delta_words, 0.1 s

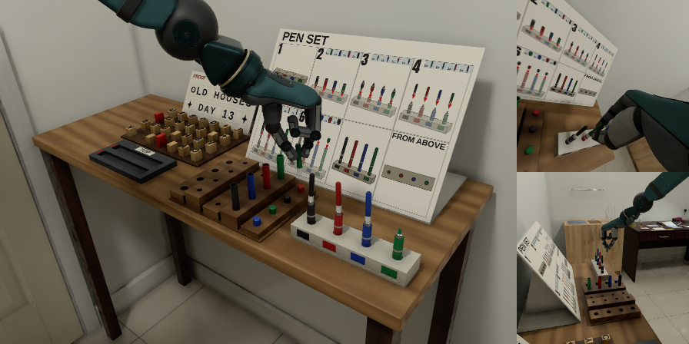R 41 290 580, 12 99 3, 99 -12 12, 0, tips 15 37 124, 16 55 125, 7 45 64. Camera 1257, -3 48 87, 100 7 0

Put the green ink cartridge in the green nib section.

R right 45 up 1 near 33 cw 4t502511496i502490496m500500500
